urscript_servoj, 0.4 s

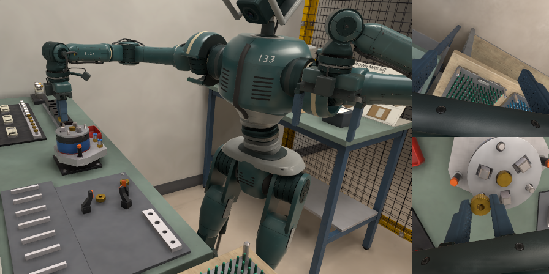R joints 69 79 -64 89 -94 96 -157, 423 -502 153, -1 0 -100, 25 97 0, 25. L joints 131 80 -94 137 -57 109 -118, 253 291 302, 0 0 -100, 0 100 0, 110. Torso joints 467. Base. Camera 934 519 536, -72 -58 -38, -64 76 6
servoj([1.2027, 1.3738, -1.1111, 1.5515, -1.6431, 1.6724, -2.7330]) # right
rq_move(196) # right
servoj([2.2917, 1.3935, -1.6392, 2.3828, -0.9970, 1.9013, -2.0559]) # left
rq_move(0) # left
set_torso([0.467])
set_base([0.000, 0.000, 0.0000])

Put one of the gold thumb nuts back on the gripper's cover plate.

servoj([1.1936, 1.3730, -1.1148, 1.5559, -1.6441, 1.6599, -2.7278]) # right
rq_move(254) # right
set_base([0.000, 0.000, 0.0004])
